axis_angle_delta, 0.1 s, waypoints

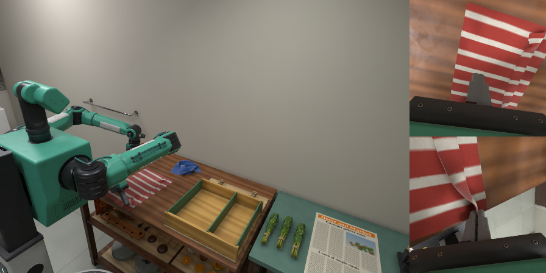R 346 -84 36, -3 -47 -88, -6 -88 47, 2. L 572 51 133, 0 0 -100, -1 -100 0, 0. Base. Camera -352 -928 912, 80 43 -41, 50 -87 5

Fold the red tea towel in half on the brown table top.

right position: 0.0 -0.6 0.2; rotation: 1.00 -0.05 0.00 11.4; gripper: 0.0
left position: 0.0 0.0 0.0; rotation: 0.36 0.93 0.02 0.3
base: 0.0 -0.1 0.0
